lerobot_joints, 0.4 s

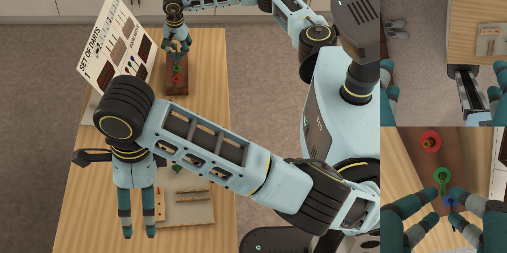R joints 82 79 -91 77 -94 82 -164, 445 -555 119, -2 -8 -100, 96 -29 0, 11, tips 19 -14 131, 19 14 131, -19 13 131, -19 -13 131. L joints 144 23 -129 47 -47 115 -74, 502 267 526, 0 0 -100, 0 -100 0, 112, tips 19 66 131, 19 -66 131, -19 -66 131, -19 66 131. Torso joints 731. Base. Camera 423 666 1194, -1 -63 -78, -100 3 -1
{"right_j1.pos": 81.8, "right_j2.pos": 79.1, "right_j3.pos": -90.9, "right_j4.pos": 77.4, "right_j5.pos": -94.1, "right_j6.pos": 81.9, "right_j7.pos": -164.0, "right_grip.pos": 10, "right_thumb_x.pos": 18.5, "right_thumb_y.pos": -13.9, "right_thumb_z.pos": 130.8, "right_index_x.pos": 18.6, "right_index_y.pos": 13.7, "right_index_z.pos": 130.9, "right_middle_x.pos": -18.6, "right_middle_y.pos": 13.5, "right_middle_z.pos": 130.6, "right_ring_x.pos": -18.6, "right_ring_y.pos": -13.4, "right_ring_z.pos": 130.7, "left_j1.pos": 144.2, "left_j2.pos": 23.3, "left_j3.pos": -128.6, "left_j4.pos": 47.0, "left_j5.pos": -46.5, "left_j6.pos": 115.1, "left_j7.pos": -73.6, "left_grip.pos": 100, "left_thumb_x.pos": 18.6, "left_thumb_y.pos": 66.1, "left_thumb_z.pos": 131.0, "left_index_x.pos": 18.6, "left_index_y.pos": -66.1, "left_index_z.pos": 131.0, "left_middle_x.pos": -18.6, "left_middle_y.pos": -66.1, "left_middle_z.pos": 131.0, "left_ring_x.pos": -18.6, "left_ring_y.pos": 66.1, "left_ring_z.pos": 131.0, "t1.pos": 731.4, "forward.pos": 0.0, "left.pos": 0.0, "turn_left.pos": 0.0}

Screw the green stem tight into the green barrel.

{"right_j1.pos": 81.8, "right_j2.pos": 79.1, "right_j3.pos": -90.9, "right_j4.pos": 77.4, "right_j5.pos": -94.1, "right_j6.pos": 81.9, "right_j7.pos": -163.9, "right_grip.pos": 0, "right_thumb_x.pos": 18.5, "right_thumb_y.pos": -6.9, "right_thumb_z.pos": 130.8, "right_index_x.pos": 18.6, "right_index_y.pos": 6.3, "right_index_z.pos": 130.9, "right_middle_x.pos": -18.6, "right_middle_y.pos": 6.7, "right_middle_z.pos": 130.7, "right_ring_x.pos": -18.6, "right_ring_y.pos": -6.6, "right_ring_z.pos": 130.8, "left_j1.pos": 144.2, "left_j2.pos": 23.3, "left_j3.pos": -128.6, "left_j4.pos": 46.9, "left_j5.pos": -46.5, "left_j6.pos": 115.1, "left_j7.pos": -73.7, "left_grip.pos": 100, "left_thumb_x.pos": 18.6, "left_thumb_y.pos": 66.1, "left_thumb_z.pos": 131.0, "left_index_x.pos": 18.6, "left_index_y.pos": -66.1, "left_index_z.pos": 131.0, "left_middle_x.pos": -18.6, "left_middle_y.pos": -66.1, "left_middle_z.pos": 131.0, "left_ring_x.pos": -18.6, "left_ring_y.pos": 66.1, "left_ring_z.pos": 131.0, "t1.pos": 731.4, "forward.pos": -0.1, "left.pos": 0.0, "turn_left.pos": 0.0}
